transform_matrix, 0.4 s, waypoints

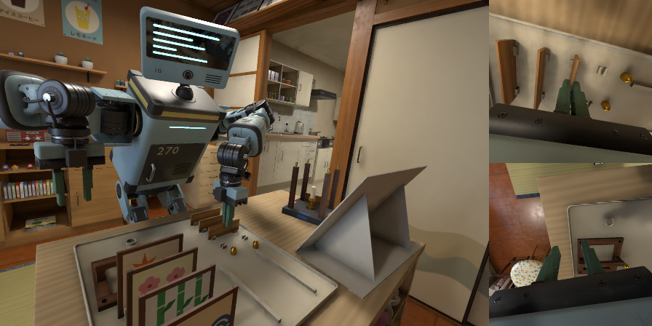R 379 -424 158, 0 0 -100, -2 100 0, 36. L 515 -77 46, 0 0 -100, 99 -11 0, 4. Base. Camera 957 -531 360, -64 74 -19, 74 67 9
right matrix: -1.000 -0.021 -0.005 0.379 -0.021 1.000 0.001 -0.424 0.005 0.002 -1.000 0.158; gripper: 0.036
left matrix: 0.115 0.993 -0.001 0.515 0.993 -0.115 0.001 -0.077 0.001 -0.001 -1.000 0.046; gripper: 0.004
base: 0.000 0.000 0.000

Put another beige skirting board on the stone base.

right matrix: -1.000 -0.021 -0.004 0.379 -0.021 1.000 0.001 -0.424 0.004 0.002 -1.000 0.158
left matrix: 0.090 0.996 0.000 0.534 0.996 -0.090 0.002 -0.029 0.002 0.000 -1.000 0.104; gripper: 0.000
